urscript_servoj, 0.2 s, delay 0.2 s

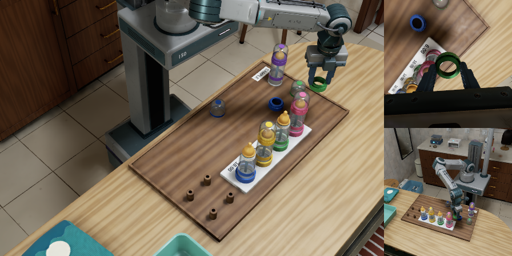R joints -149 -65 -101 91 -65 79 -87, 603 119 213, 0 1 -100, 61 79 1, 43. Torso joints 584. Base. Camera 1181 -906 1260, -49 43 -76, 65 76 1
servoj([-2.5988, -1.1385, -1.7687, 1.5955, -1.1324, 1.3750, -1.5147])
rq_move(154)
set_torso([0.584])
set_base([0.000, 0.000, 0.0000])

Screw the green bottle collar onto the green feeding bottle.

servoj([-2.4175, -1.1127, -1.6539, 1.5757, -1.1095, 1.4953, -2.0039])
rq_move(179)
set_base([0.000, 0.000, -0.0001])
